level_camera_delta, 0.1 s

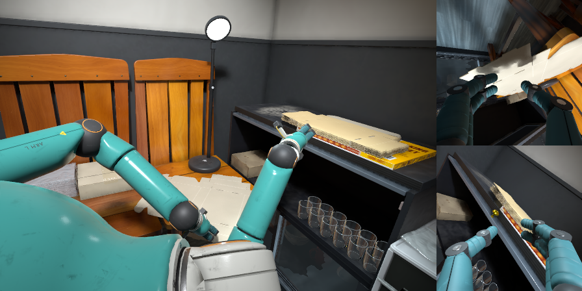R 282 261 771, 45 4 89, 63 -72 -29, 39, tips 0 -29 145, 12 27 147, -12 28 146. L -19 547 653, 19 69 69, -76 -35 55, 39, tips 0 29 145, 12 -27 147, -12 -28 147. Base. Camera 626, 2 37 93, 100 -5 0

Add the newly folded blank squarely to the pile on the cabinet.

R488509496490478483501t500500500i500500500m500499500 L492498477523509520501t500500500i500500501m500500500 B500500500
